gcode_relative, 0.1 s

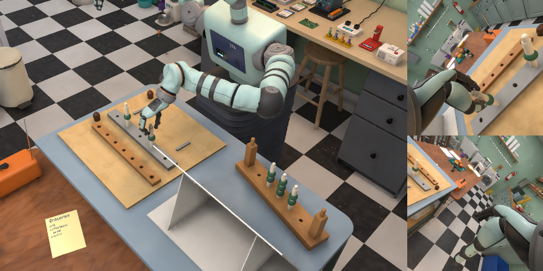R 411 -376 292, 0 0 -100, 100 0 0, 81, tips 13 -10 103, 18 89 104, 3 90 105. L 599 130 111, 0 0 -100, -100 3 0, 23, tips 13 -22 104, 18 -57 105, 3 -58 105. Base. Camera 1132 942 993, -50 -53 -69, -75 66 4

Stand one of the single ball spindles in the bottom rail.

T2 G91 G1 X0.0 Y0.0 Z0.0 A0.0 B0.0 C0.0 S14.2
